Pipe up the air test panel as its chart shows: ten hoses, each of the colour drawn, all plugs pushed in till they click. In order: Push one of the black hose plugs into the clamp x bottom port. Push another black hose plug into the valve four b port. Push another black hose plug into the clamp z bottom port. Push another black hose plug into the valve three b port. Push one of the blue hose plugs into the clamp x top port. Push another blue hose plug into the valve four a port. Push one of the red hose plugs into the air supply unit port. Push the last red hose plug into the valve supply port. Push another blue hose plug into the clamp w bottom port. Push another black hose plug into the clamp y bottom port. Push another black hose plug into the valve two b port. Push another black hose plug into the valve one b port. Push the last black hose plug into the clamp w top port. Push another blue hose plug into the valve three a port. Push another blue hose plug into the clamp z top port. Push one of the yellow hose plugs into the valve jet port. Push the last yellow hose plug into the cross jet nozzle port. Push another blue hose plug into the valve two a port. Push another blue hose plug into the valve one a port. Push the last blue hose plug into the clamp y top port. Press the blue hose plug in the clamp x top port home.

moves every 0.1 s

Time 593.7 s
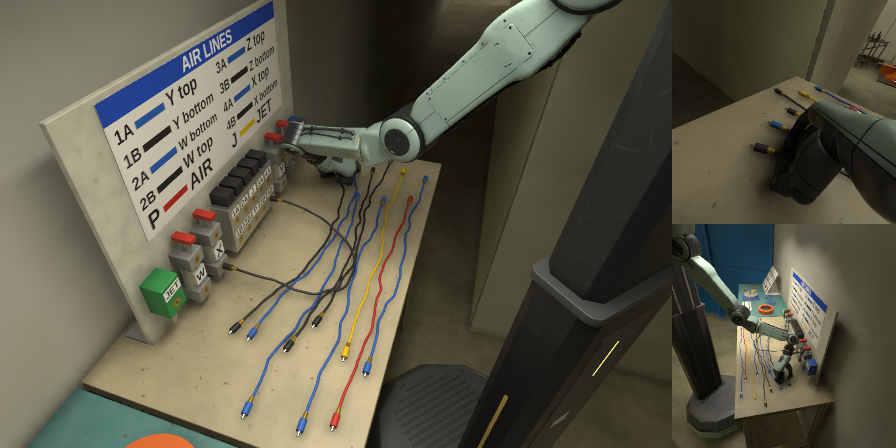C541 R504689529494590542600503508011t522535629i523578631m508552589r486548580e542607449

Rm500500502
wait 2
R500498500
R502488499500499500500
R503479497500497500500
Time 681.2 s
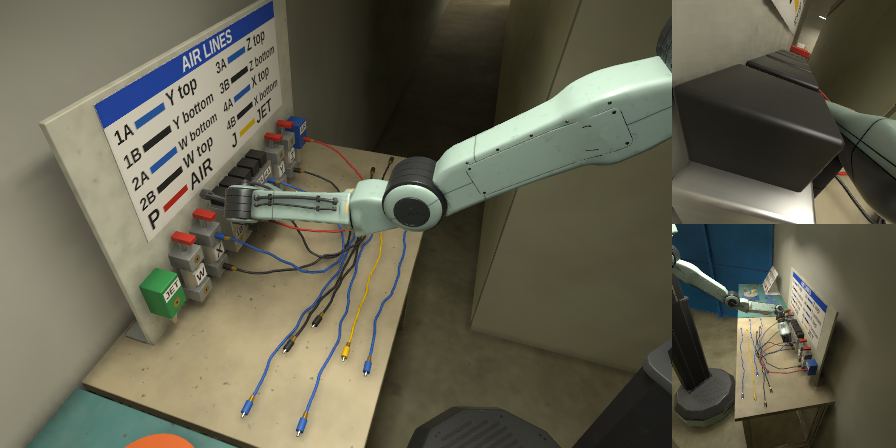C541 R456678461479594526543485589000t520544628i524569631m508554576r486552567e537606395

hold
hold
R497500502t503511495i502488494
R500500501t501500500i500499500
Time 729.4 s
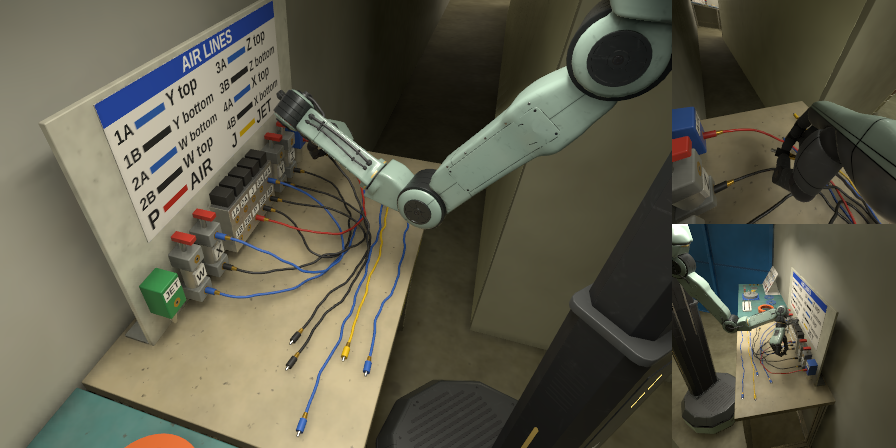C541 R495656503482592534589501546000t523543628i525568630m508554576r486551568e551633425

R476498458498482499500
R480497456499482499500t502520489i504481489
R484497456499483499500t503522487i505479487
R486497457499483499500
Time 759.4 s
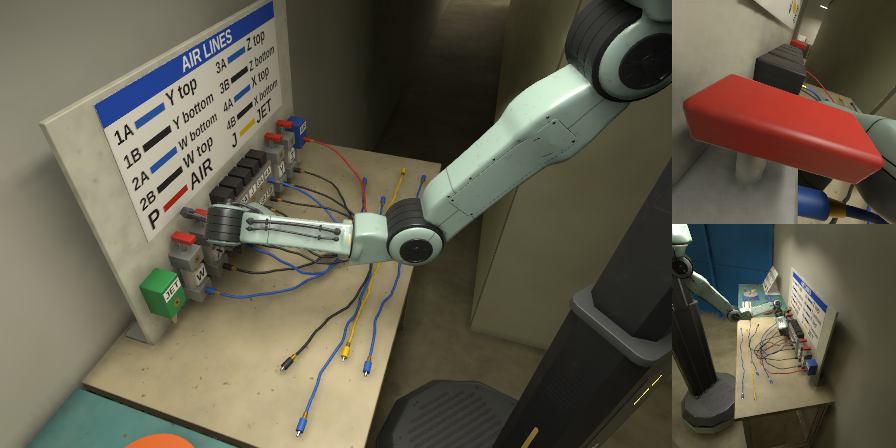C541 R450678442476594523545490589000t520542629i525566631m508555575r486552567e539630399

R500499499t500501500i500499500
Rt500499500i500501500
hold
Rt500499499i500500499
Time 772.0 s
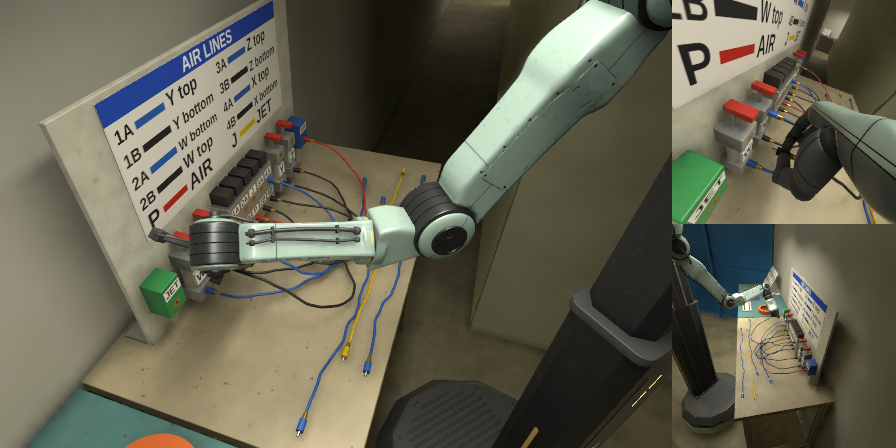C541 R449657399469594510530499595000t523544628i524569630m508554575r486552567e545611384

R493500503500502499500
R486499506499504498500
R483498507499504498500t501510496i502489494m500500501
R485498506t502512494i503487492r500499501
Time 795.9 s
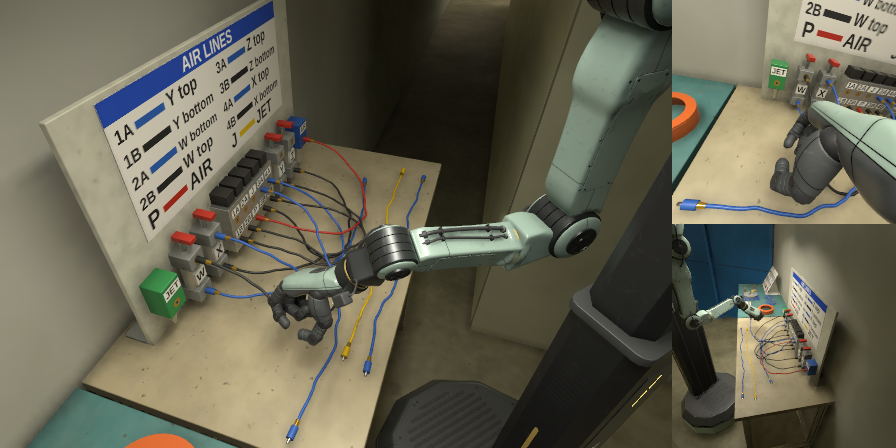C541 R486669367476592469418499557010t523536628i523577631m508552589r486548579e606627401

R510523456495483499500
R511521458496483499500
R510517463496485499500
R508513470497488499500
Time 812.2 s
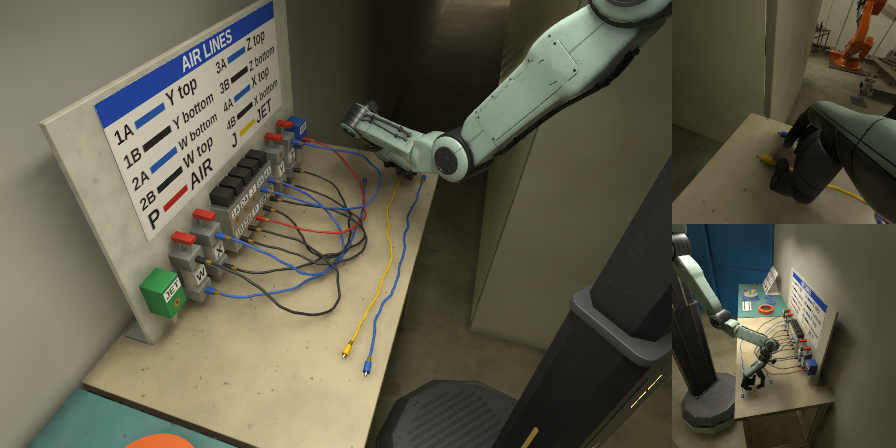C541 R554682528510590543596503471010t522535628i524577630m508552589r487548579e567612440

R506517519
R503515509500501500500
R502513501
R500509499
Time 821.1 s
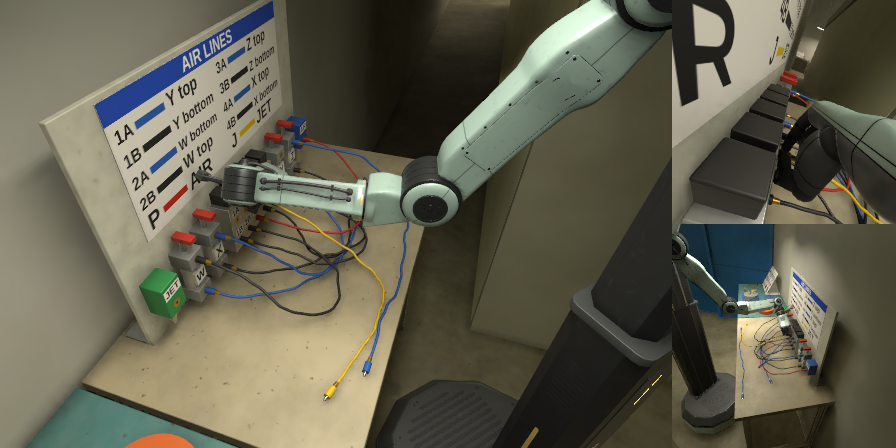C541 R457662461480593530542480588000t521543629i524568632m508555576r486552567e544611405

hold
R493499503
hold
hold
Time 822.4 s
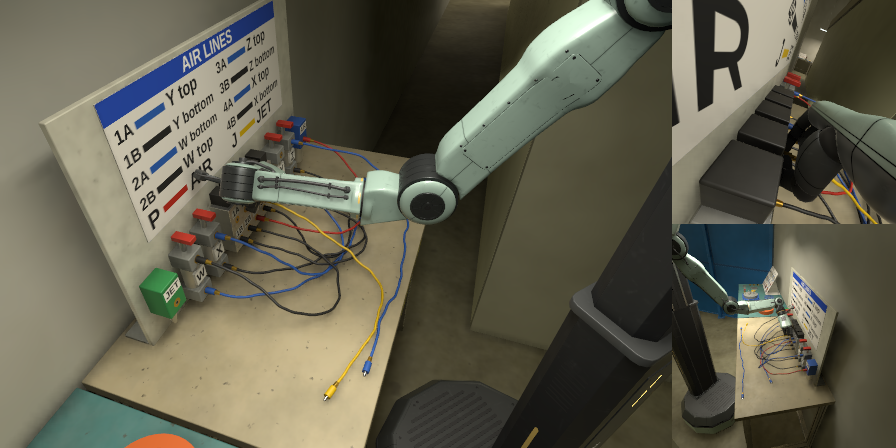C541 R455662462479593530539480590000t519543629i524568632m508555576r486552567e544611405

hold
R497498502t506517491i504483489
R499498501t502506498i501494497
R500498501t500499500i500501500
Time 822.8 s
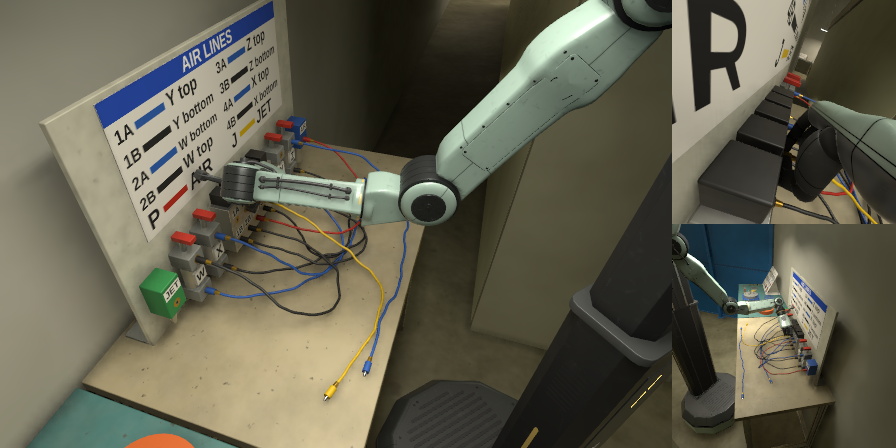C541 R456662462479593530539480590000t519543629i524568632m508555576r486552567e545611405

hold
Rt500499500i500501500
Rt500499500i500501500
Rt500497500i499503500
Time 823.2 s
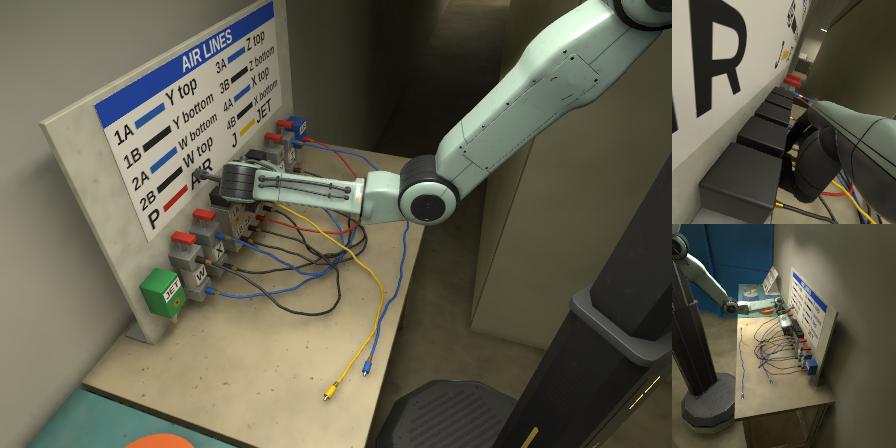C541 R455662462479593530539480590002t519541629i524570632m508555576r486552567e545611405

Rt501492500i499507499m500499504r500498504
Rt502492500i499507499m500498508r500498506
Rt502496500m500498509r500499506
R500500500t502501500m500499508r500499507
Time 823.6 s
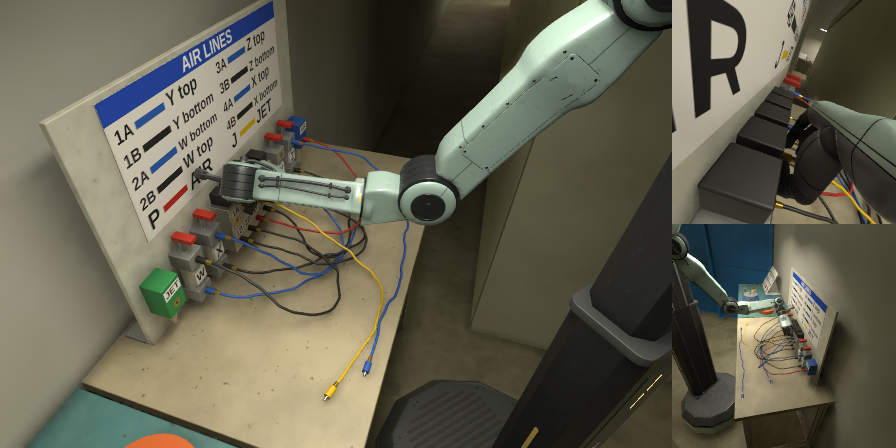C541 R455662462479593530539480590012t521534629i523577631m508552583r487550572e545611405

R502494499m500500506r500499506
R506483497r500498505
R511478490500497501500
R515479481499492501500
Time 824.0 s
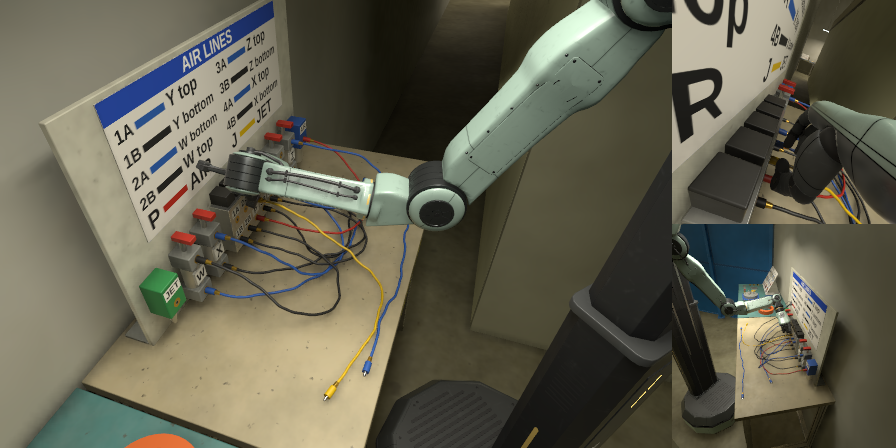C541 R459655459477593529536481591010t522536629i523577631m508552589r487548579e549614404

R519482475499489501500
R520488469498487502500
R522495465498485502500
R523499463498483502500
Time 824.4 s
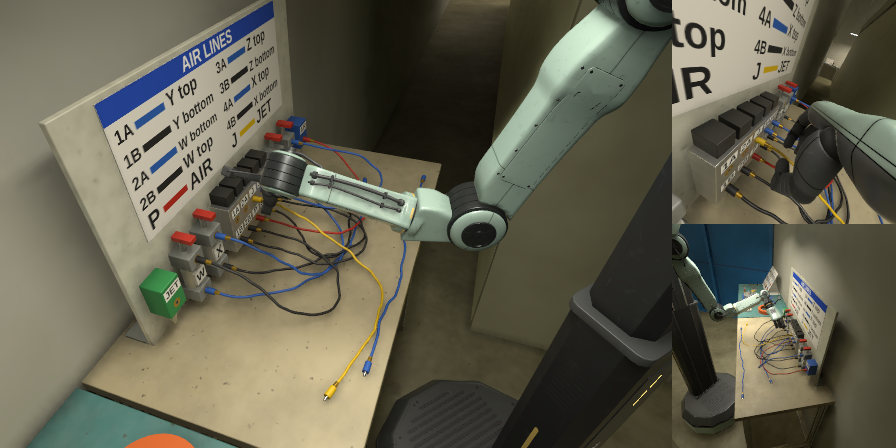C541 R468650444469593520516484597010t522536629i523577631m508552589r487548579e566621400

R522501462497483502500
R521499463497483501500
R520499463497483501500
R519502461497483502500
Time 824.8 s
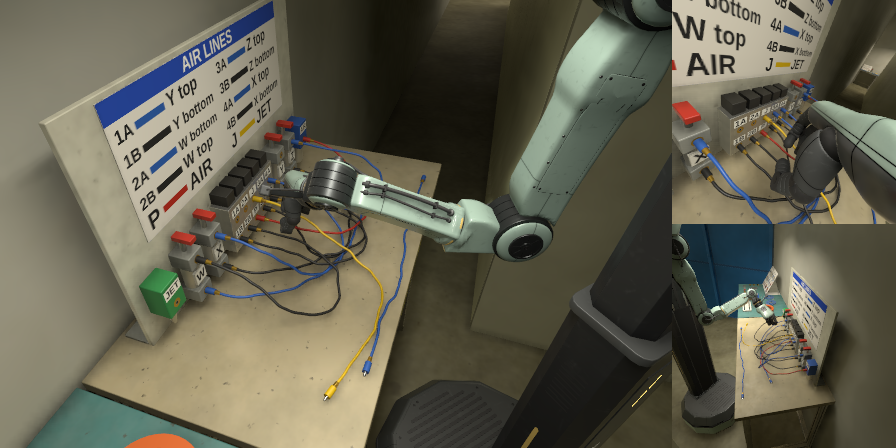C541 R477649427463593508491488599010t522536629i523577631m508552589r487548579e585626397

R520505460497483501500
R520507462496483501500
R520509463496484501500
R519513463496484501500
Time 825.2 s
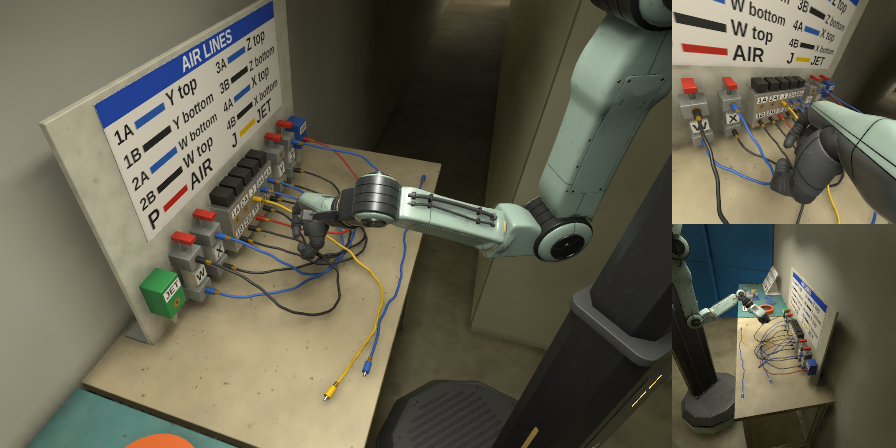C541 R485652412462592496470491595010t522536629i523577631m508552589r487548579e602627398

R518517462496483500500
R518520462496483500500
R519523462496483500500
R520525462496483500500
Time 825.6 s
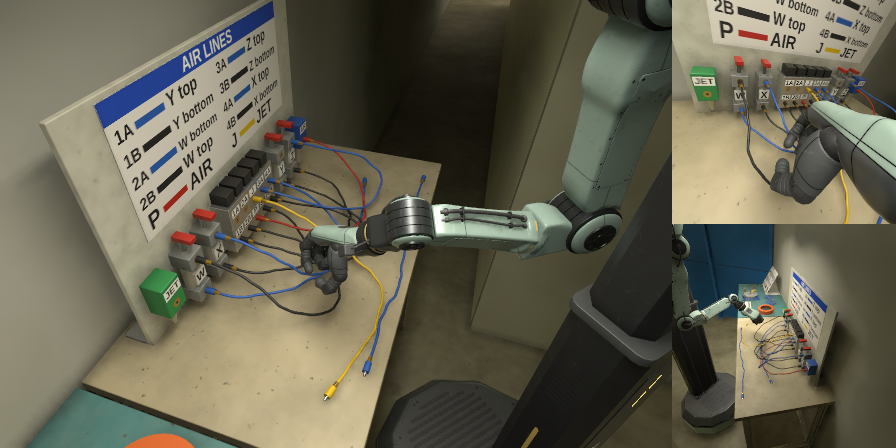C541 R495661393465592481444496583010t522536629i523577631m508552589r487548579e616625402

R521525462496484500500
R519524462496484499500
R518523462496484499500
R518522461496484499500
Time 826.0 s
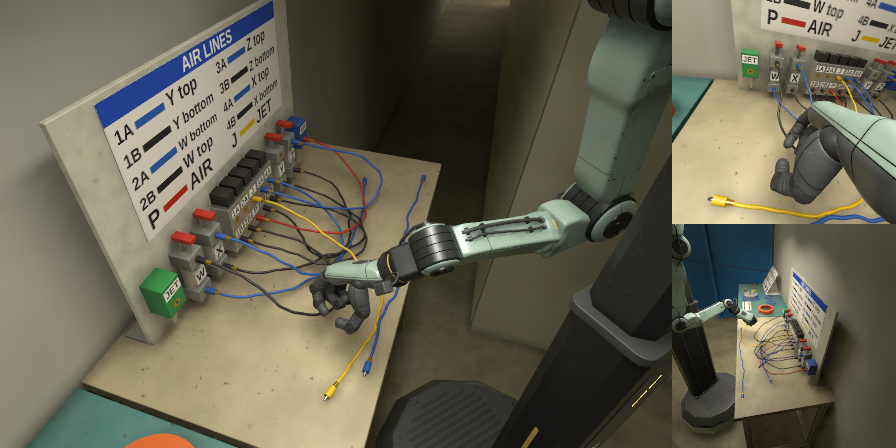C541 R504671376472591470426500568010t522536629i523577631m508552589r487548579e624623408

R518521463496485499500
R517517470496487499500
R514512479497490499500
R508506489
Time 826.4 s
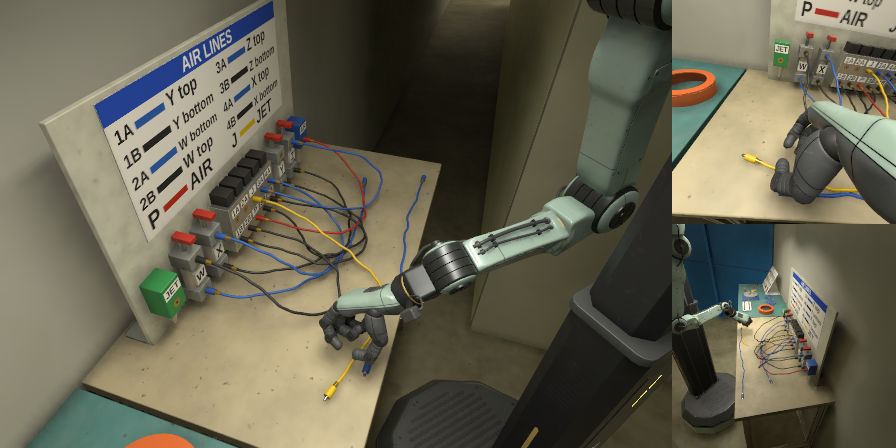C541 R511677364478590462416503554010t522536629i523577631m508552589r487548579e627622412

hold
hold
R500501500
hold
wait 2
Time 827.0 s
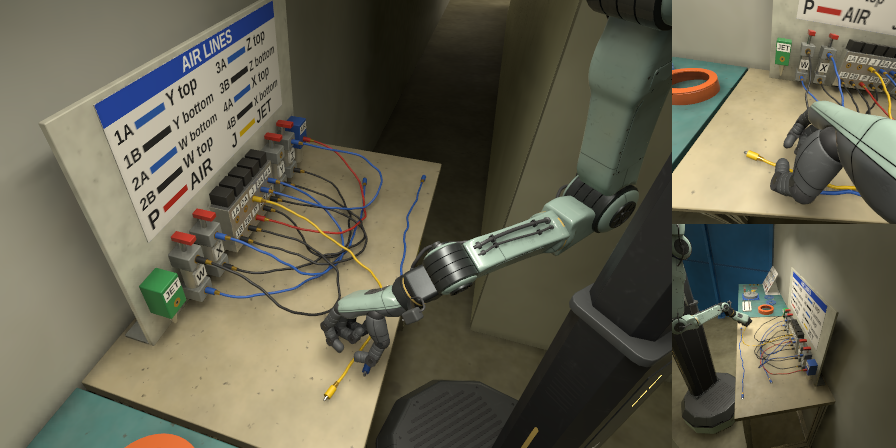C541 R511677364479590461416503554010t522536629i523577631m508552589r487548579e627622412

R493504491500501500500
R486509482500502500500
R482514476500503500500
R481518476500503500500
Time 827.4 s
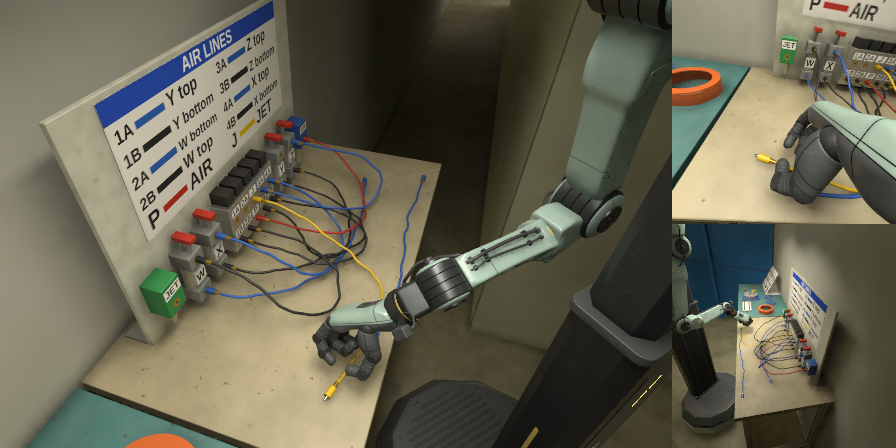C541 R506681357477590462418503556010t522536629i523577631m508552589r487548579e619624410

R487519483
R495518492
R499514498
R500509500
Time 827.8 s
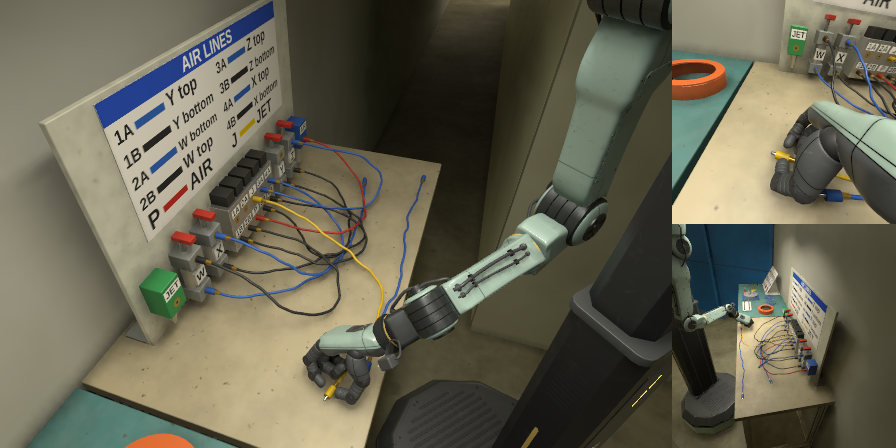C541 R502689352477590462418503558010t522536629i523577631m508552589r487548579e613625407

R500505500
hold
hold
hold
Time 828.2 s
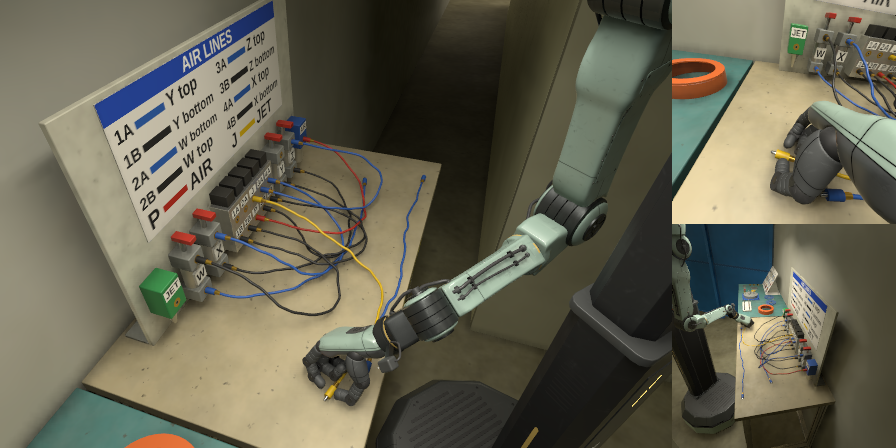C541 R502690352476590462418503558010t522536629i523577630m508552589r487548579e612625407

Rt500501500i500499500
Rt500504500i500495500
hold
Ri500496501
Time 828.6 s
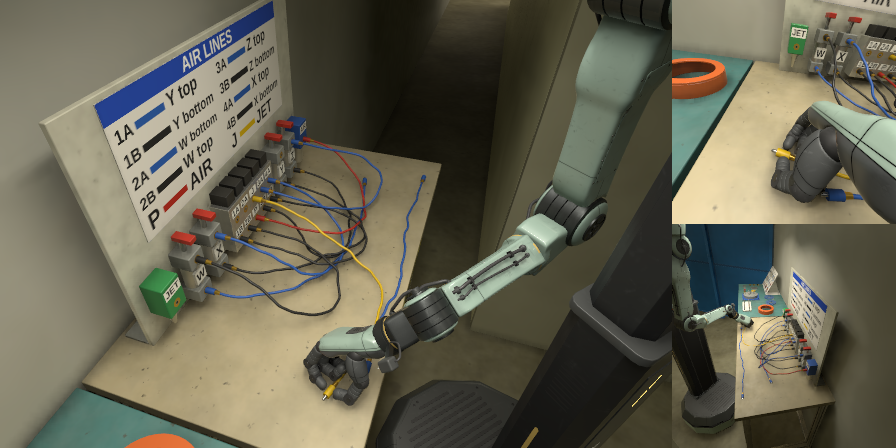C541 R502690352476590462418503557004t522539629i524573630m508552589r487548579e612625407

Rt500502500i500496501
Ri501496500
Rt500502500i501495500
Rt501503498i501496498
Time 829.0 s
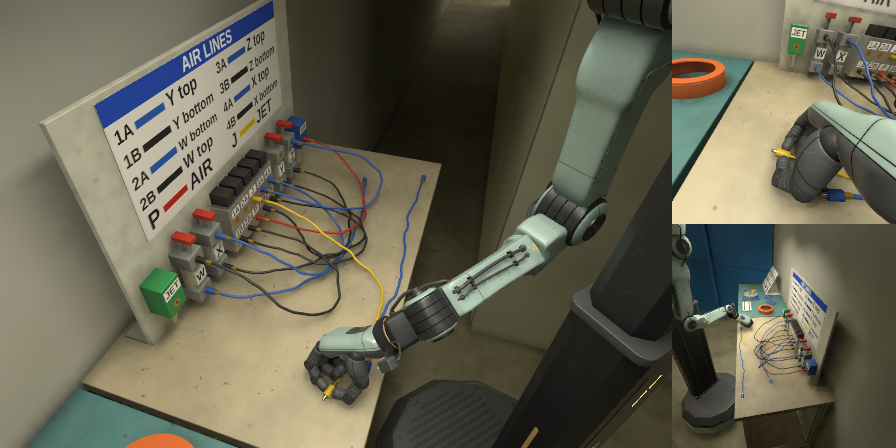C541 R502690352477590462418503557001t522540629i525569631m508552589r487548579e612625407

R501501500t501512494i502489494m500500497r500501497
R501500500t502520489i503482488m500500496r500500496
R501498500i503483489
R501497500t502516493i502485492m500500496r500500497
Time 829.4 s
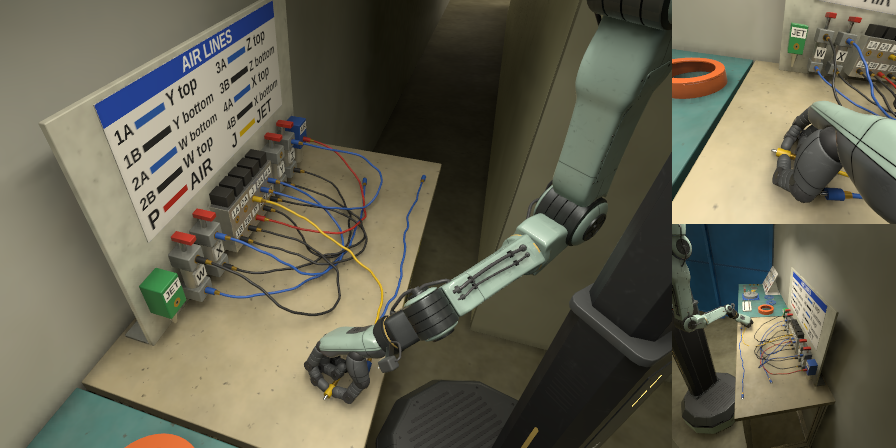C541 R503690352477590462418503558000t522542628i526568630m508552585r487548575e613625407

Rt502511495i501489495m500500496r500500497
R500499500t502509496i500491496m500500496r500500497
Rm500500496r500501497
Rm500500496r500501497
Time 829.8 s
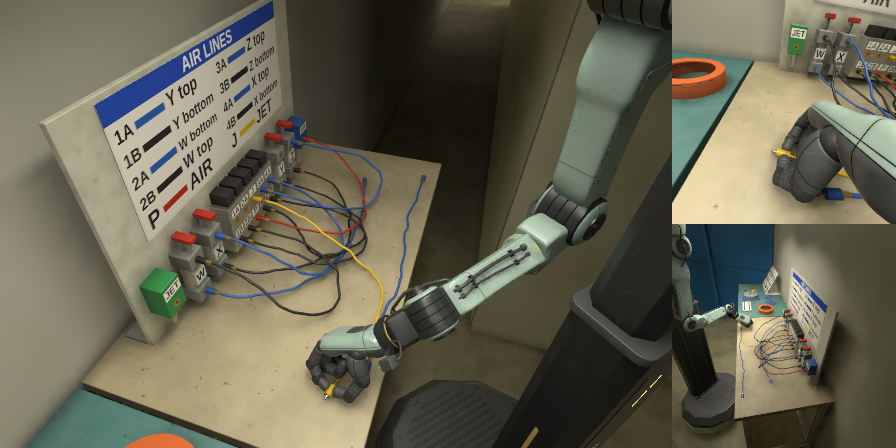C541 R503689352477590462418503558000t522542628i524568630m508553580r487549571e613625407

hold
Rm500501497r500501497
R500498500
R499490500500501500500
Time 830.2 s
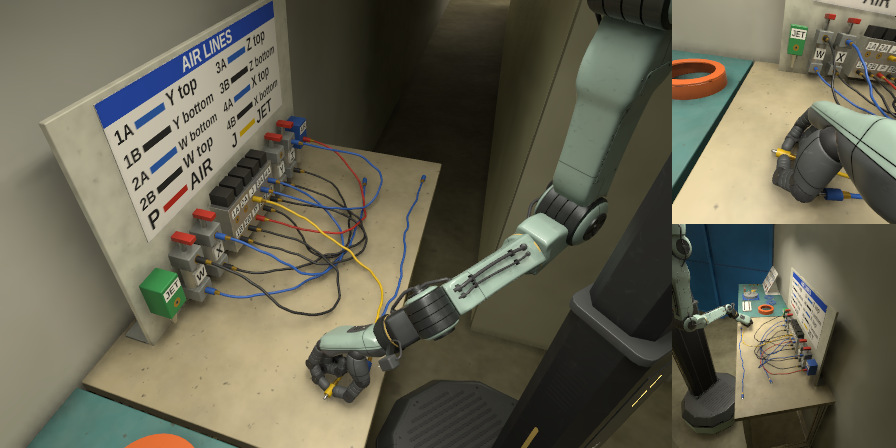C541 R503689352477590462418503558000t522542628i524568630m508553576r487550568e613625407

R497481501501503500500m500501499r500502499
R491475505501508499500
R485475508500512498500t502511495i502490494
R480480510500515498500t502513494i502488493
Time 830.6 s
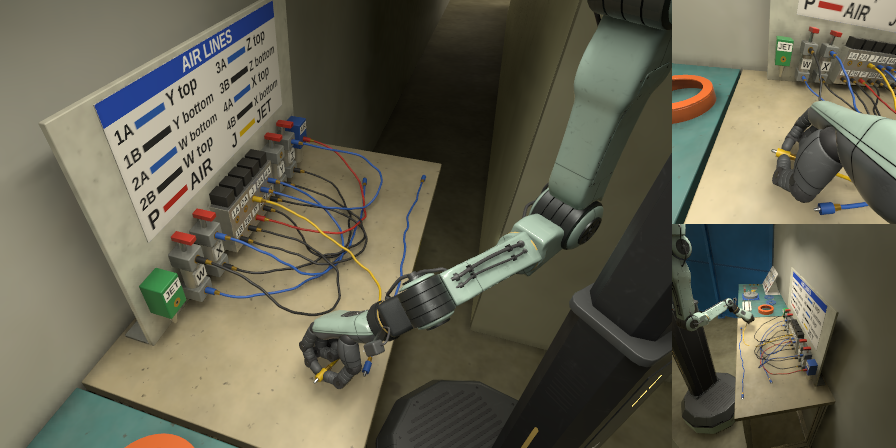C541 R498678355473590466427504568000t522542628i525568630m508554575r486552567e610626405

R478486511501516498500t502515492i503486491
R477489510501517498500t503517491i504484490
R477490509501517498500t503519489i504482488
R476490509501517498500t503521488i504480487
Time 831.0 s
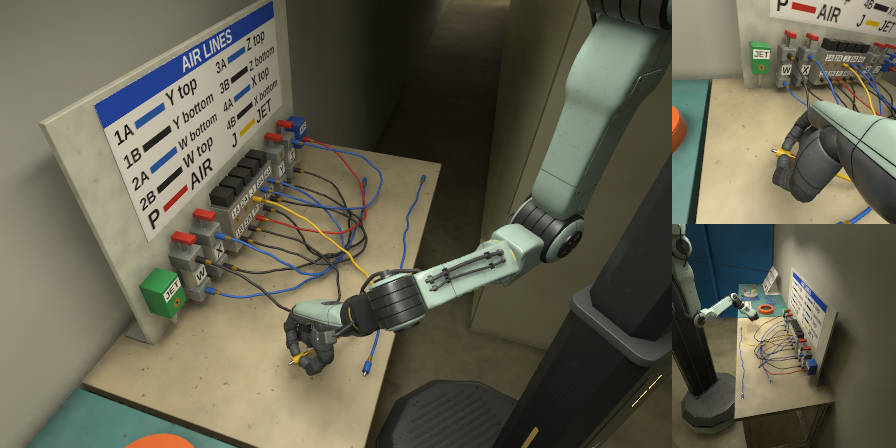C541 R487673359468591474447506585000t522542628i525568630m508554575r486552567e599627398

R476490509501516498500
R476490510501516498500t504522488i505479487
R476491511500517498500
R477490511500517498500t504520489i504481488
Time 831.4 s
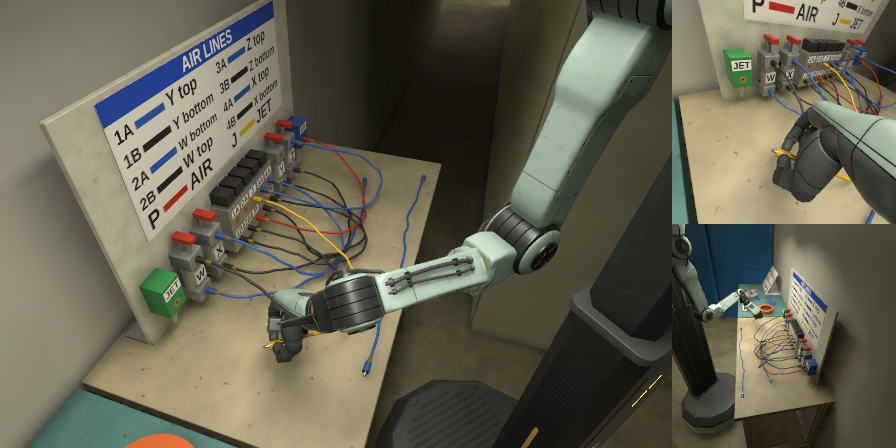C541 R476669364465592482471507595000t522542628i525567631m508554575r486552567e585626390

R477489511500516498500t503520489
R478490511500516498500
R478490510500516498500t503518491i504483490
R478490509500516499500t503520489i504481488
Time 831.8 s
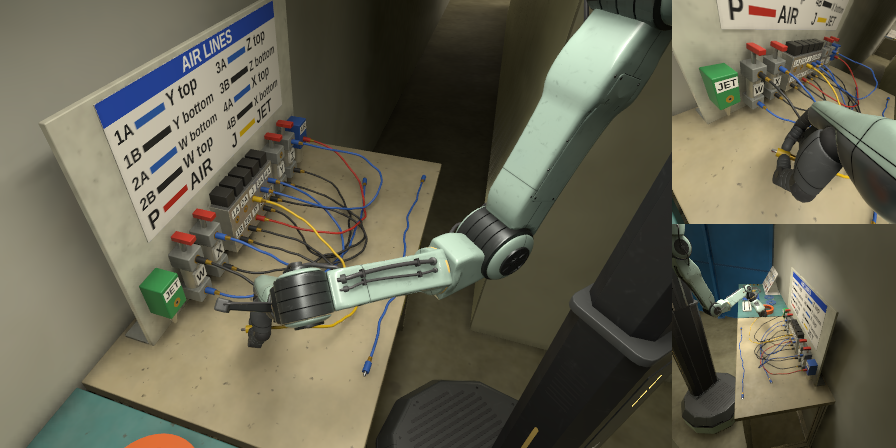C541 R466665369464593491495508600000t522542628i525567631m508554575r486552567e570622383

R478491509499516499500t504522487i505479486
R477493511499517498500t503521488i504480487
R476494511499516498500t504521488
R471500512499514499500t504522487i505479486
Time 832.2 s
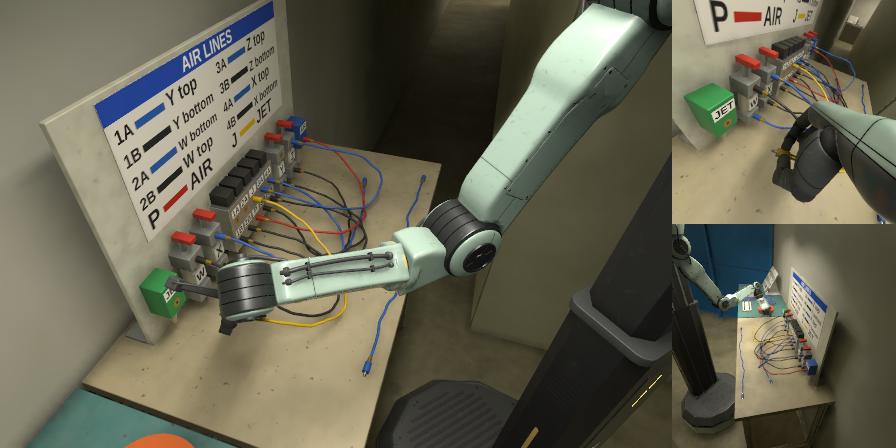C541 R455662374465594498520510598000t523542628i525567631m508554575r486552567e554615378

R467505514499512499500
R471508512500508499500
R478510507500503499500
R488507504
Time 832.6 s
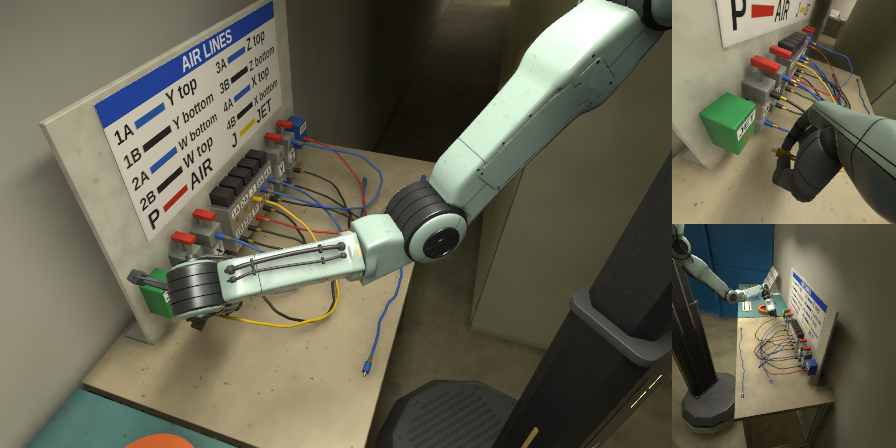C541 R443666378466594501530509595000t522542628i525567631m508554575r486552567e539605376

R497501501500500501500
Rt504521488i505480487
Rt503517491i504483490m500500499r500500499
Rt503513494i503487493m500501498r500501498
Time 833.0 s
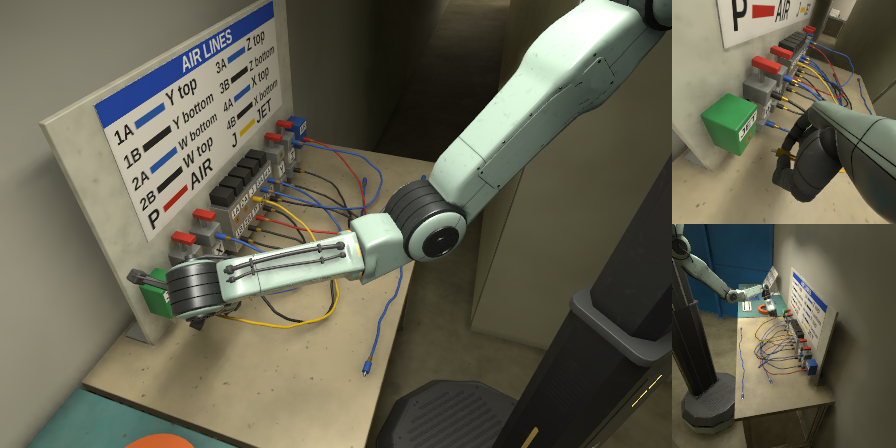C541 R443666379466594502530509595000t522542628i525567631m508554575r486552567e538604376

Rt502510496i502490495m500500499
Rr499500500
Ri500490494m500499501r500499501
hold
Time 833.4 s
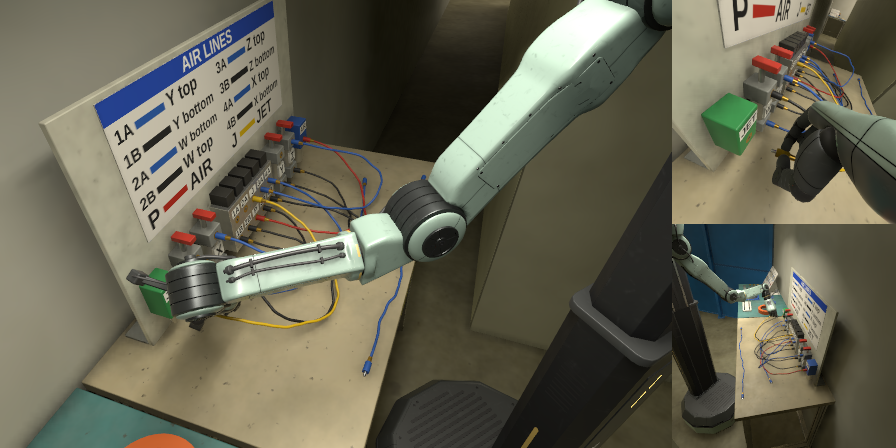C541 R443666378466594501530509595000t522542629i525567631m508554575r486552567e538604376

hold
R491499503499503499500
R483499506499506499500
R481498508500505499500t502512494i501489493m500500501
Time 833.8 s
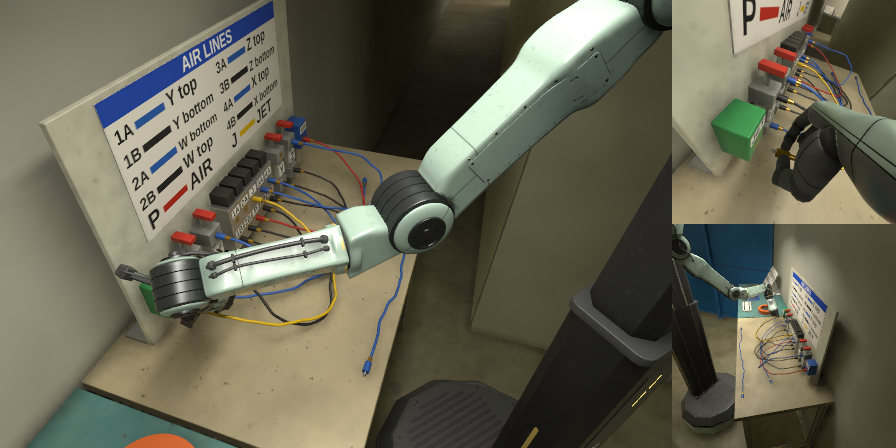C541 R438666380467594503535510593000t523542629i526567631m508554575r486552567e533600376

R484498507500504499500t503514493i502487492
R488498505t503517491i502485490
R493499503t503519490i501482489
R494500502i498483489
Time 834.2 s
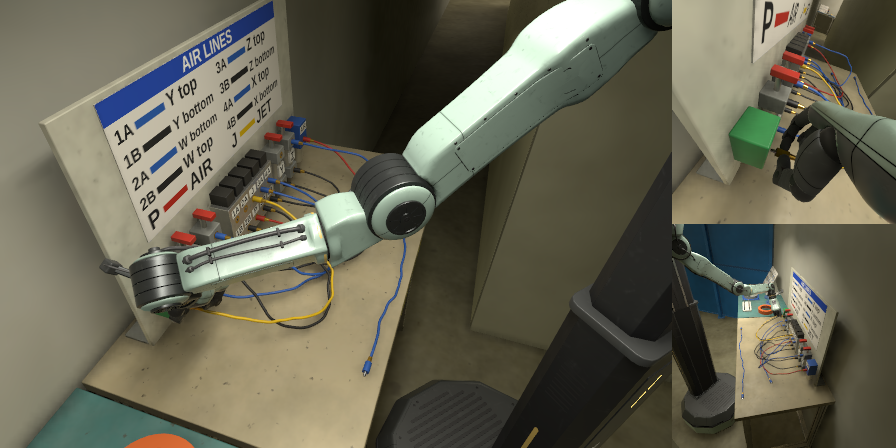C541 R433666382467594503538510592000t522542629i526567631m508554576r486552567e525592375

R493499502t504514493i500487492m500501499r500501499
R495499502t504512494i502489493
Rt504514493i502487492m500500499
Rt504516492i501484490m500499500r500499501
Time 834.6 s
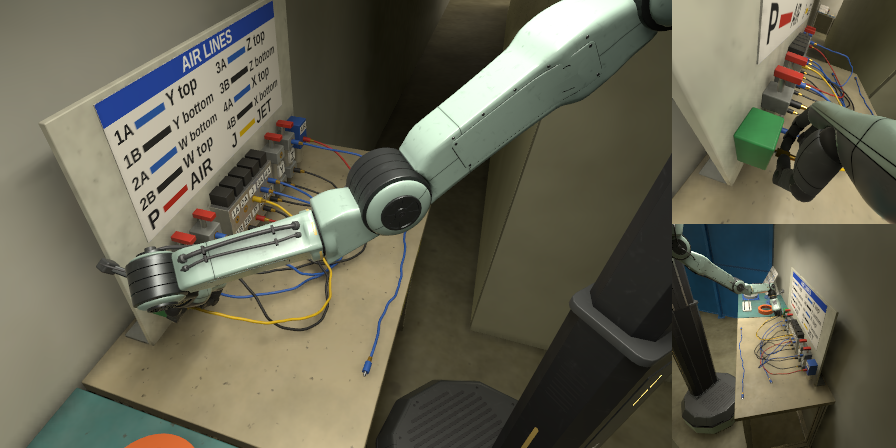C541 R432666382467594504538510592000t522542629i526568631m508555575r486553566e523590375

Rt504518490i502482489
Rt505522487i503480486m500500501
R495499501500502499500t505523487
R492499502499505499500i504479486
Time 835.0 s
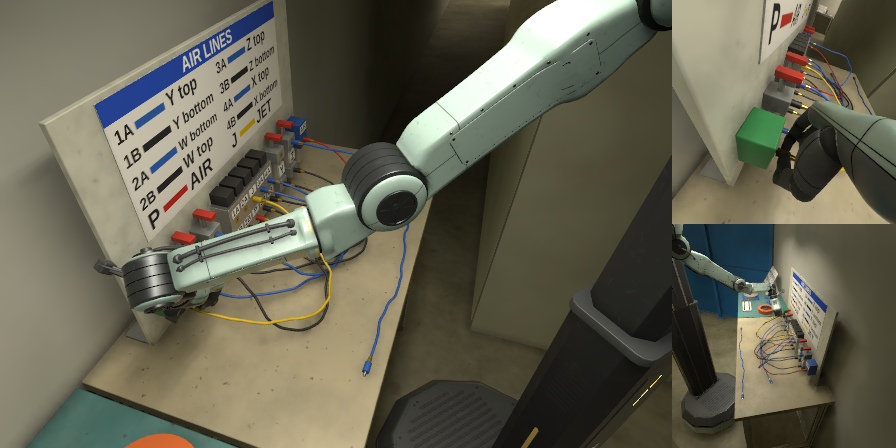C541 R431666382468595504540509591000t522543628i525568631m508554576r486552567e521587374

R490499502499505499500t505522487
R491499503500503500500
R493498503500502500500e482469497
Re488479499
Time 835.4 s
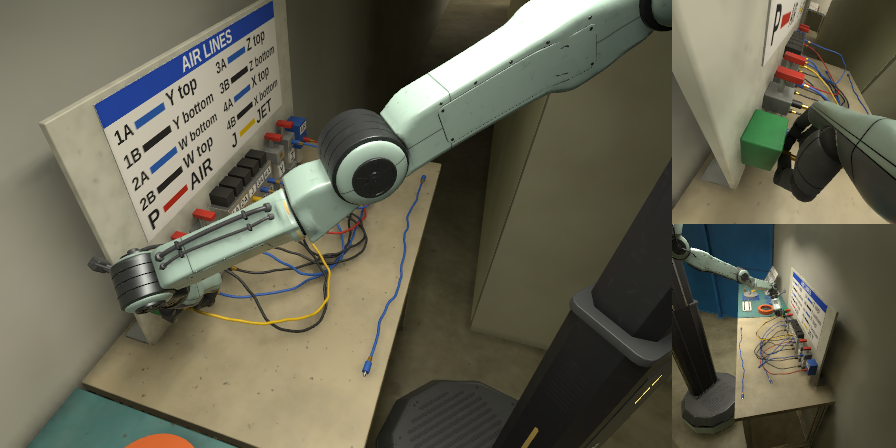C541 R430666383469595506544509589000t521543628i525568631m508554576r486552567e513574372

Rt504522487
hold
Rt504521488i504479486
R496499502t502510495i501489494e504508503
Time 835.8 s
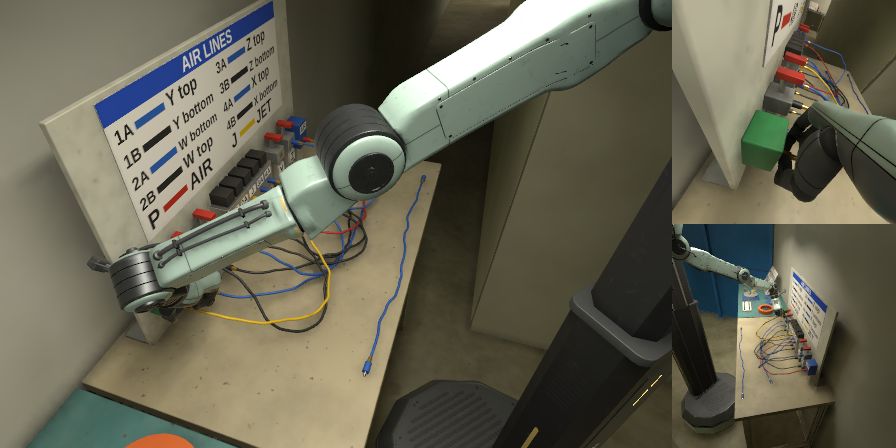C541 R430666383469595506544509589000t520543628i525568631m508554576r486552567e512572372

R499499501t501500500i500499500e514523505
R502499501t501499500i501500500e515526505
R502499501i501501500e508513503
Rt501499500
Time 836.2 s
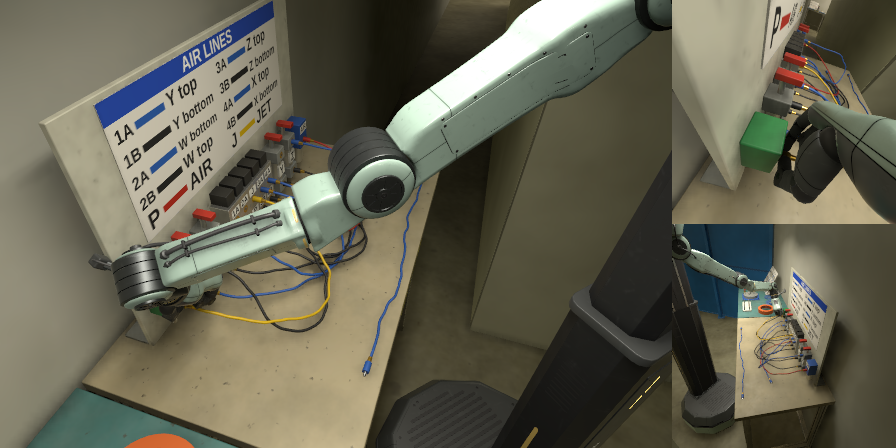C541 R430665383469595505544509589001t520541629i525569632m508554576r486552567e517581374

Rt501499500i500502500
Rt501495500i499506499m500500501r500499501
Rt502492499i499508499m500499506r500498506
Rt501494500m500498509
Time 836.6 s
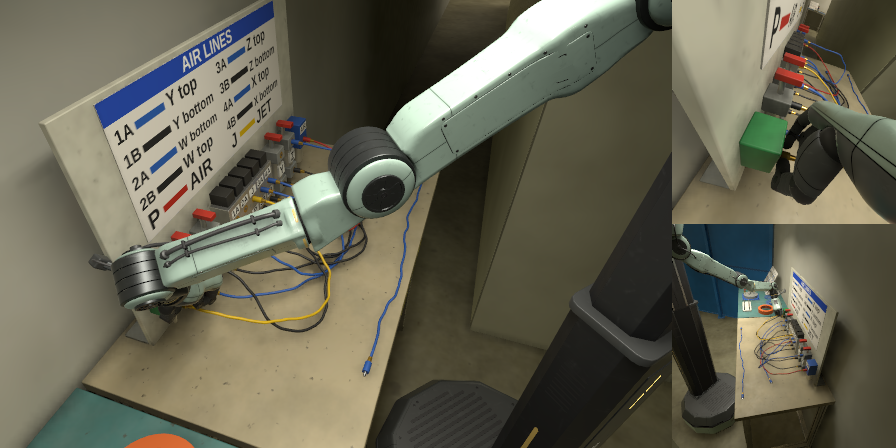C541 R431665383469595505544509589011t522535628i524576631m508553580r487550571e517581374

Rt501499500i499502500m500498509r500499507
R502496499i499500500m500500507r500499507
R505489498m500500505
R507485498
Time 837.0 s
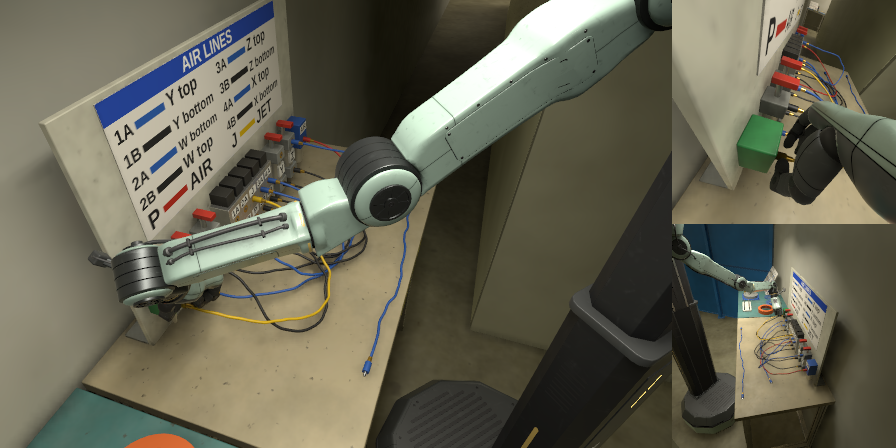C541 R432662382469595505544509589010t522535628i523577630m508552589r487549578e519585374

R510482501r500500502
R513481506500499500500r500500501
R514481509
R515482510501499499500
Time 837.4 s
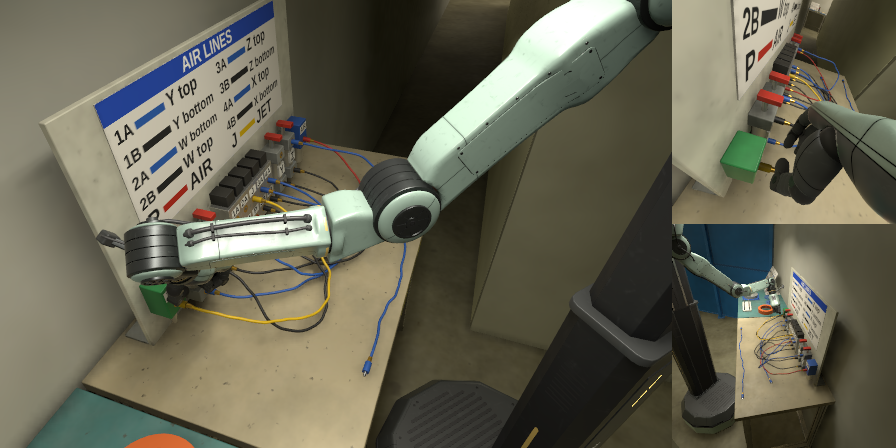C541 R437654385469595505543510590010t522536628i523577630m508552589r487549580e528595377

R519484517502498499500
R523487526502497499500
R525490533503496499500
R526493538503495499500
